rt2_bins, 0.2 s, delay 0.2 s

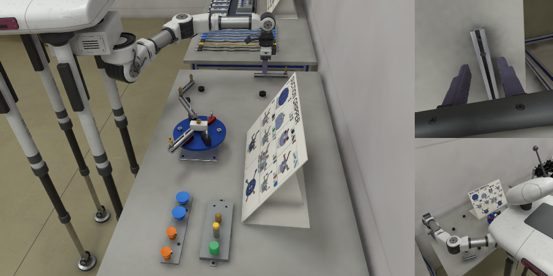R 804 306 47, 0 0 -100, 10 99 0, 40. Base. Camera 607 -1133 820, -5 77 -63, 100 2 -5

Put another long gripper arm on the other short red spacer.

0 128 129 119 128 128 128 163 128 128 128
